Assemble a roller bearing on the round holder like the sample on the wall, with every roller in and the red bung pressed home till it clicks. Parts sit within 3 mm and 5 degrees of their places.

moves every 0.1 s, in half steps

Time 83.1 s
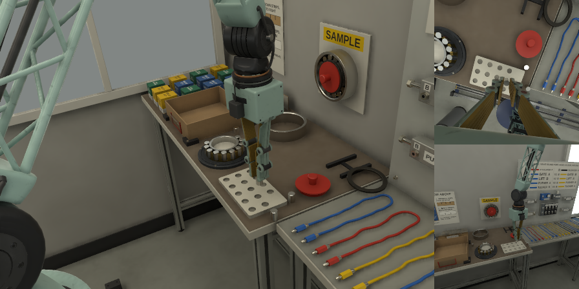C529 R513636455501600500556499417017e483444415

R479498604
R479496604
R478496606
R478498606
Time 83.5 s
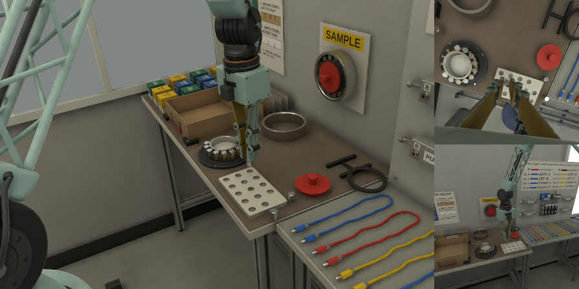C529 R507635480500600498556498417017e477449426

R478498606
R479496604
R478498606
R479498604
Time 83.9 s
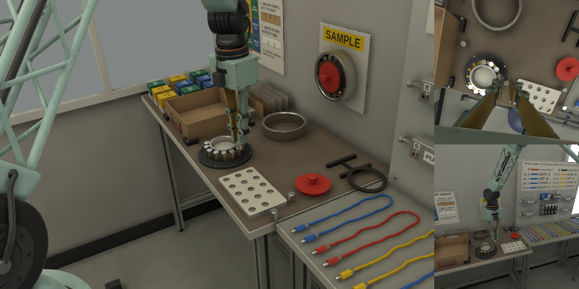C529 R503634499500600498556498417017e471456436

R481498604
R481498602
R482500590
R485502577
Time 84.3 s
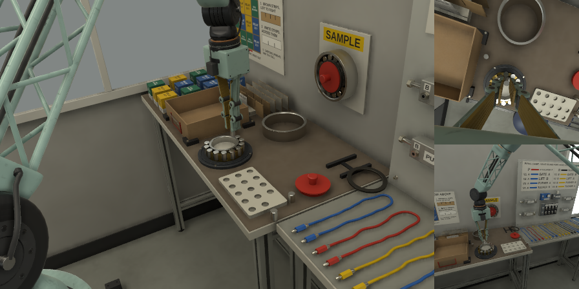C529 R498633522500600498556498417017e467464446

R490508549
R496514526
R498514508
hold
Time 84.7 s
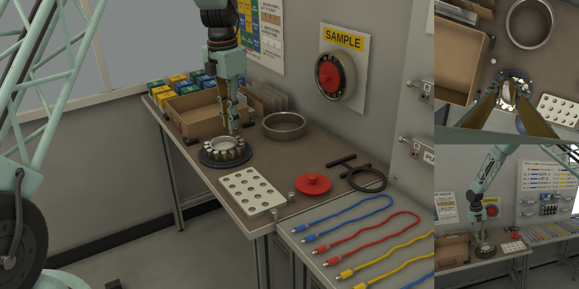C529 R497636527500600499556499417017e466468450

R500502498
hold
hold
hold
R500510500
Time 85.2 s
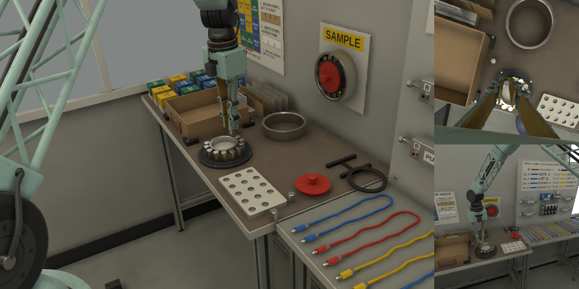C529 R497636527500600500556500417017e467468449

R500520500
R500528502
R500524500
R500516500
